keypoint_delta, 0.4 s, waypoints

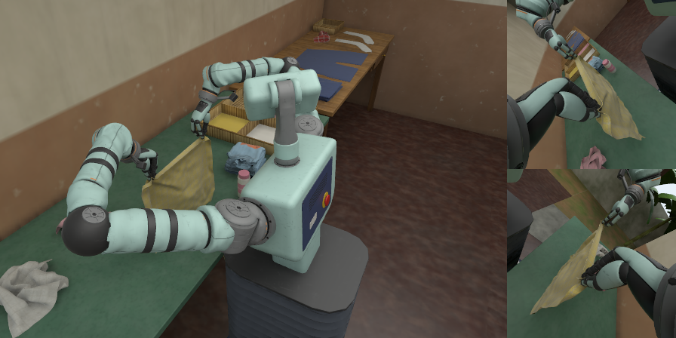R -163 655 1061, 0 100 0, -61 0 -80, 0, tips 13 34 105, 18 43 106, 3 37 104. L -284 659 835, -1 100 0, -40 0 -92, 0, tips 10 -35 105, 18 -40 105, 3 -40 105. Base. Camera 1016, 1 60 80, 100 -2 0

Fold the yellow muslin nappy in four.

R501493500504500503499500496t503531483i497479489m501493495 L502493499500501501500501501t506470483i497519490m502509495 B500500500
